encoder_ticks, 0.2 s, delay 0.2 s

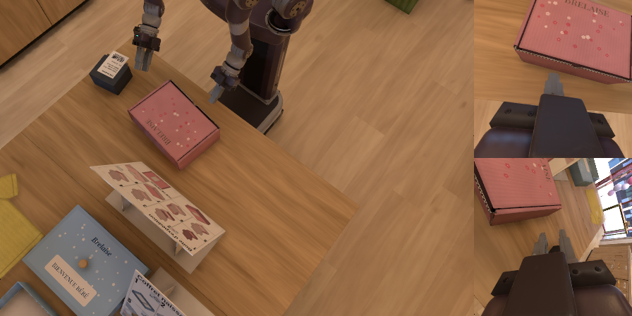R joints 11 7 85 83 -35 -54 -60, 465 -159 140, 78 33 -53, 61 -24 75, 26. L joints -19 7 83 99 15 -53 3, 382 128 105, 71 -2 -71, -3 -100 0, 0. Torso joints 809. Base. Camera 923 621 1355, -31 -20 -93, -63 78 4
2169,2132,3020,2988,1651,1432,1371,26,1834,2126,2989,3176,2218,1440,2082,0,809,0,0,2048

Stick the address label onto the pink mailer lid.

2375,2298,3011,2976,1566,1176,1116,33,1833,2108,2980,3194,2221,1447,2079,0,802,0,0,2048
